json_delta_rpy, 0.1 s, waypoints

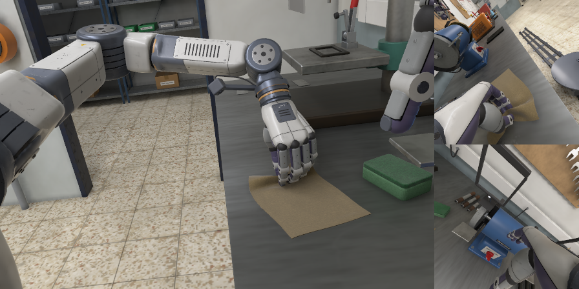R 520 16 274, 0 0 -100, 100 0 0, 96, tips 15 -12 123, 21 106 124, 4 106 125, -13 107 122, -28 104 102. L 462 390 15, 1 -1 -100, -21 98 -2, 5, tips 14 -34 124, 21 -56 125, 4 -53 125, -13 -52 122, -28 -55 110. Camera 356 -173 355, -1 91 -42, 99 -4 -11

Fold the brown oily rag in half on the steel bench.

{"right": {"position": {"x": 0.5, "y": 0.4, "z": -0.3}}, "left": {"position": {"x": -0.1, "y": 0.3, "z": -2.6}, "rotation": {"roll": -0.2, "pitch": 0.0, "yaw": 0.4}, "grip": 0.00, "thumb": {"thumb_x": 1.0, "thumb_y": -5.0, "thumb_z": 0.0}, "index": {"index_x": 0.0, "index_y": 5.0, "index_z": 0.0}, "middle": {"middle_x": 0.0, "middle_y": 5.0, "middle_z": 0.0}, "ring": {"ring_x": 0.0, "ring_y": 5.1, "ring_z": 0.0}, "little": {"little_x": 0.0, "little_y": 5.5, "little_z": -1.0}}}
